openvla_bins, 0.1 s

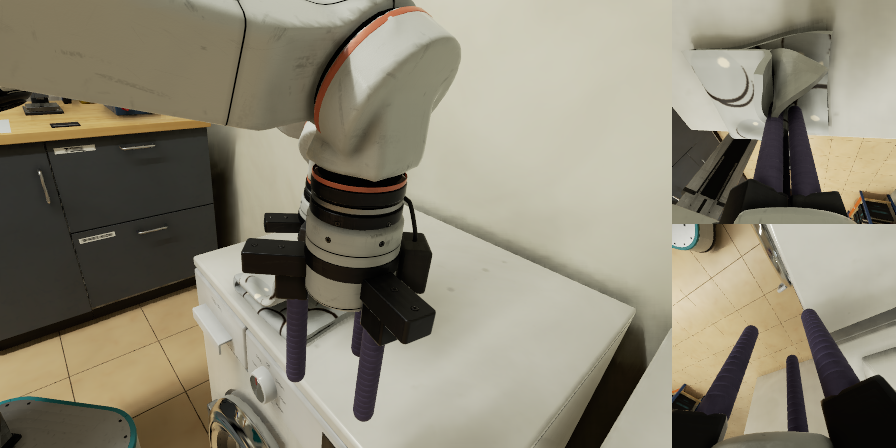R 3 130 327, -7 89 44, 51 -35 78, 60. L -41 92 579, -19 81 55, 68 51 -52, 9. Camera 406, 6 -90 -44

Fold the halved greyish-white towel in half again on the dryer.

128 128 128 128 128 128 133 128 131 129 128 128 128 15
